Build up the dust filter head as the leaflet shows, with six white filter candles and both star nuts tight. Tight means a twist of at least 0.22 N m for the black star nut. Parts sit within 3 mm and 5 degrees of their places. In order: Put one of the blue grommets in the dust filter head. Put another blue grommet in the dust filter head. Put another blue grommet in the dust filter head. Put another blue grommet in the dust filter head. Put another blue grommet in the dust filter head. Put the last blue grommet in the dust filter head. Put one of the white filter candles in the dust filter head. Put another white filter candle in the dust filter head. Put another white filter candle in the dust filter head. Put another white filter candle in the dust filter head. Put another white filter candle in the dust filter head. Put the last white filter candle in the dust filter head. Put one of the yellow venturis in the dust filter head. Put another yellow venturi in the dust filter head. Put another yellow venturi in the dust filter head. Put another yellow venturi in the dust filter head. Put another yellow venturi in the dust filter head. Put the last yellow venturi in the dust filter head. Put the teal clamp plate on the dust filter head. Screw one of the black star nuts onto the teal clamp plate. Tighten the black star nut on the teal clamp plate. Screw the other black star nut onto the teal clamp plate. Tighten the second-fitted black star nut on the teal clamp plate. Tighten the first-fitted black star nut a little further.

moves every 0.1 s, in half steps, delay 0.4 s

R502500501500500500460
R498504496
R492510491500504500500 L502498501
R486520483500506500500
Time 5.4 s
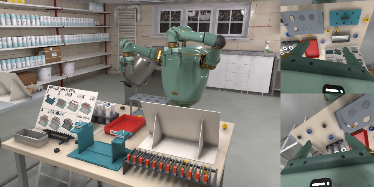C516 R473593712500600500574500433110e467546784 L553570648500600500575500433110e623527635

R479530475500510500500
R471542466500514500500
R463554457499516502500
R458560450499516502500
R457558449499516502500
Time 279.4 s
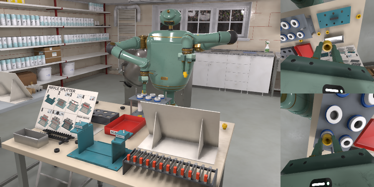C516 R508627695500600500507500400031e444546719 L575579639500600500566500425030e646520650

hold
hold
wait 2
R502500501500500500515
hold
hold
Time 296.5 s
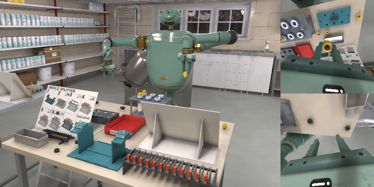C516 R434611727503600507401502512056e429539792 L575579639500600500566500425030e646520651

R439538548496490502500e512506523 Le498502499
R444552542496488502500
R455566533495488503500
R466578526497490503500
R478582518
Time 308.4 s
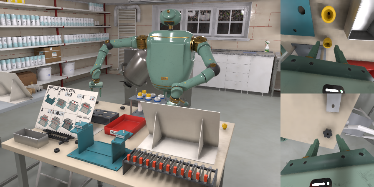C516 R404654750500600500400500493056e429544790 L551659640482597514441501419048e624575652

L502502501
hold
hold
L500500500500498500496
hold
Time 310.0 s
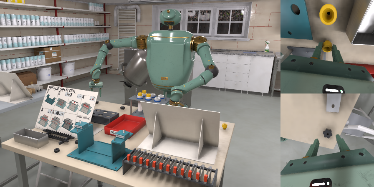C516 R404654750500600500400500493056e429544790 L551664641482597513441500419032e622578654

hold
L500498500
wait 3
L501490498
L504478498
L508462496
L514448493
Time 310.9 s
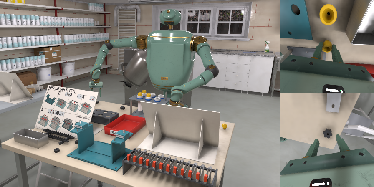C516 R404654750500600500400500493056e429544790 L551664641481597513441500419030e622578654

L516432490
L516420490
L517414488e528448482
L517412488501500498500
L515412489
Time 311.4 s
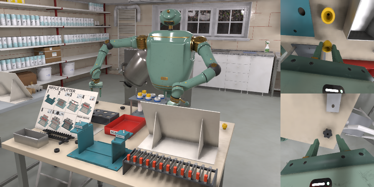C516 R404654750500600500400500493056e429544790 L553656640481597513441499419030e626574652

L512412489
L510412490
L507414498
L490424515
L471438535
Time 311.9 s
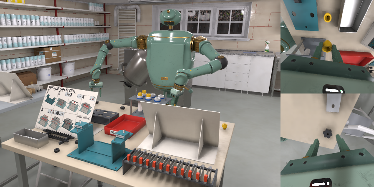C516 R404654750500600500400500493056e429544790 L557632636481597512441499419030e635560648

L454460550
L443482559
L439496561
L440500560
L443504557
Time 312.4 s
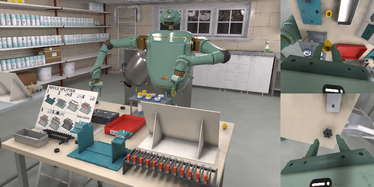C516 R404654750500600500400500493056e429544790 L555611639482597513441499419030e636549646

L448508553
L459522544
L472534531
L483536517
L491532508
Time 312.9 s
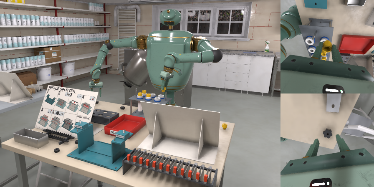C516 R404654750500600500400500493056e429544790 L539609655482598513441500419030e621549643

L496524505
L500518503
hold
L503502500
hold
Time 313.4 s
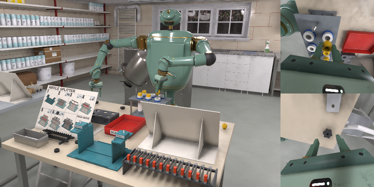C516 R404654750500600500400500493056e429544790 L531618662482597513441500419030e612555644

hold
hold
L499502502
L499506502
L499508502
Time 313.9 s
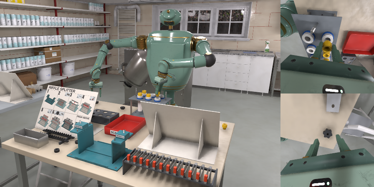C516 R404654750500600500400500493056e429544790 L532620663482597513441500419030e613556645

L500508503
L502508501
L500506500
L500506500
L500508500
L502508501
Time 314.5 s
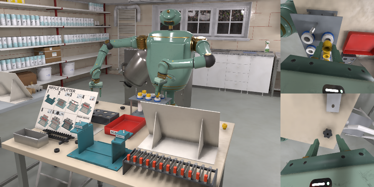C516 R404654750500600500400500493056e429544790 L531622663482597513441500419030e612557645

L502508501
L500508503
L499506502
L499506502
L500506500
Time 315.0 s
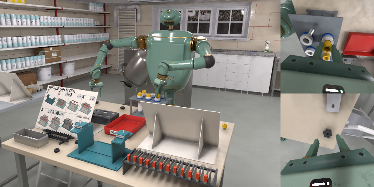C516 R404654750500600500400500493056e429544790 L531624663482597513441500419030e612559645

L500506500
L500506500
L500506500
L502506501
L502508501
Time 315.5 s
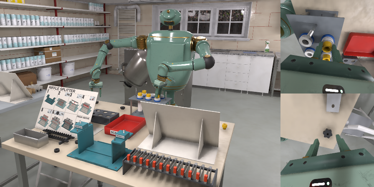C516 R404654750500600500400500493056e429544790 L531626663482597513441500419030e612560646

hold
L500500500
hold
hold
hold
hold
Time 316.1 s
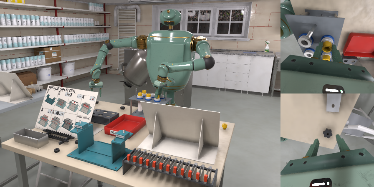C516 R404654750500600500400500493056e429544790 L531627663481597513441500419030e612561646

hold
L502500501500500500516
hold
hold
hold
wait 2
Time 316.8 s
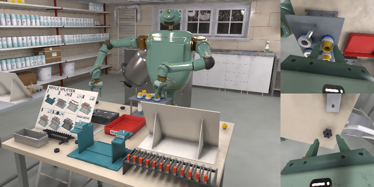C516 R404654750500600500400500493056e429544790 L531627663482597513441500419046e612561646

L500492500
L500482500
L500470500
L501458498
L504446498500496500500
L508440494500488497500
L522448482499478494500
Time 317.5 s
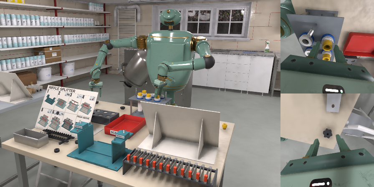C516 R404654750500600500400500493056e429544790 L531625663482597513441500419046e612560646

L538460469501470493505
L550478461501466493500
L556492458501464493497
L556496458501464493500
L555496455501464493500
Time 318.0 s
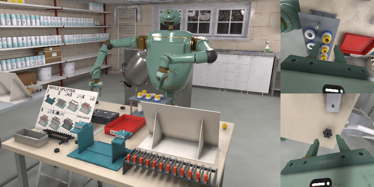C516 R404654750500600500400500493056e429544790 L534611660482598510452501412046e614550643

L555500455501466493500
L555502455499466492500
L555504455499464492500
L555510455501464493500
L553522458501464493500
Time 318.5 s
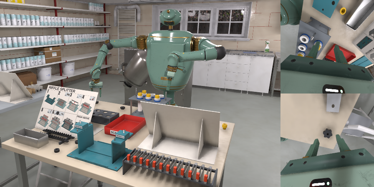C516 R404654750500600500400500493056e429544790 L548608649485599506482503402048e628544643

L546534463499466492500
L537546468499466492500
L528556479498464493500
L517564488499464494500
L509568495499466494500
